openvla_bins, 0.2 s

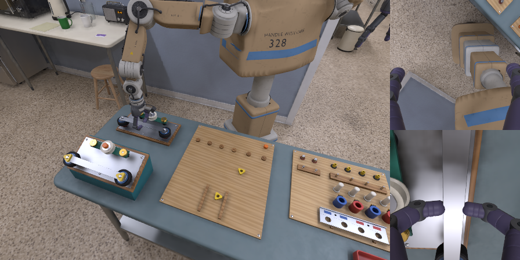R -253 -20 1025, -1 70 71, -35 67 -66, 19, tips 0 -19 129, 0 16 130. L 646 -324 761, 0 70 71, -93 26 -26, 126, tips 0 75 146, 0 -74 147. Base. Camera 1653, 0 -70 -71

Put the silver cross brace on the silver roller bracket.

129 130 130 128 128 128 2 128 128 128 128 128 128 128 128 128 128 128 128 255 128 128 128 128 128 128 128 128 128
